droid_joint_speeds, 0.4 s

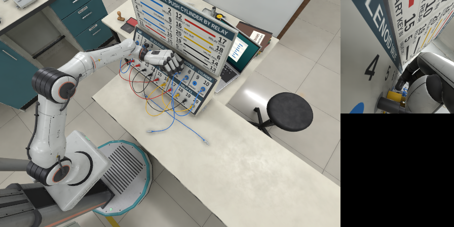R joints -15 46 77 -114 98 76, 781 -93 170, 7 -71 -70, 44 -61 66, 0, tips 21 54 155, 26 80 157, 9 64 89, -15 61 79, -31 59 72. Torso joints 474. Base. Camera 385 -414 892, 24 26 -93, 65 -76 -5

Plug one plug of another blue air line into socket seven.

[0.00, -0.05, 0.06, 0.00, 0.00, 0.01, 1.00, 0.000, 0.000, 0.000, 0.000, 0.000, 0.000, 0.000, 0.000, 0.000, 0.000, 0.000, 0.000, 0.000, 0.000, 0.000, 0.000, 0.000, 0.000, 0.000]
